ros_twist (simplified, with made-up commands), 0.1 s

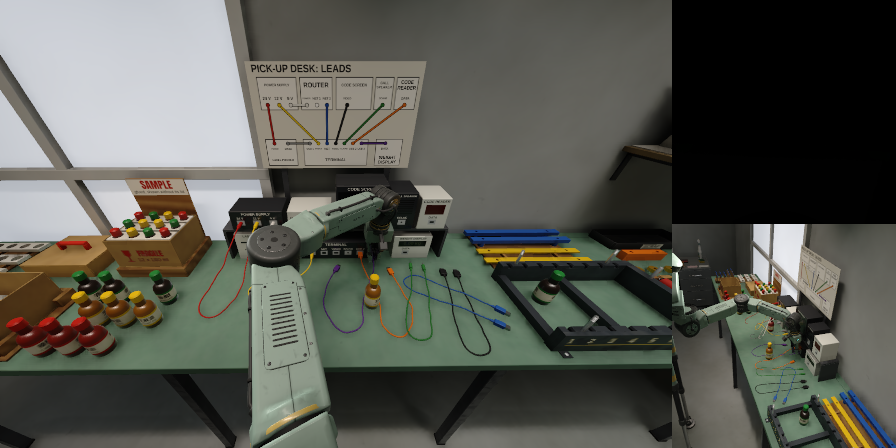R 862 -136 45, 15 1 -99, 5 -100 0, 16. Base. Head 0 33. Camera 245 0 579, 84 0 -54, 0 -100 0

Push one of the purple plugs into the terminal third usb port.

twist: {linear: {x: 0.033, y: 0.002, z: 0.003}, angular: {x: 0.04, y: -0.20, z: -0.01}}
gripper: {position: 0.000}
cmd_vel: {linear: {x: 0.000, y: 0.000}, angular: {z: 0.00}}
head: {pan: 0.00, tilt: 0.00}
